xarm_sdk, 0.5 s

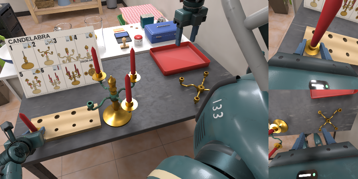R 390 -279 297, 0 0 -100, -34 -94 0, 60. L 637 341 46, 73 -37 -57, -45 -89 0, 46. Base. Camera 91 284 635, 52 -48 -71, -70 -72 -3
right.set_servo_cartesian([389.5, -279.3, 297.1, 180.0, 0.0, -19.8])
right.set_gripper_position(465)
left.set_servo_cartesian([636.8, 341.0, 46.2, -179.9, -55.0, -26.9])
left.set_gripper_position(359)
base.move(0.0, 0.0, 0.0)

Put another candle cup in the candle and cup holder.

left.set_servo_cartesian([619.3, 349.2, 49.3, -179.9, -55.0, -26.9])
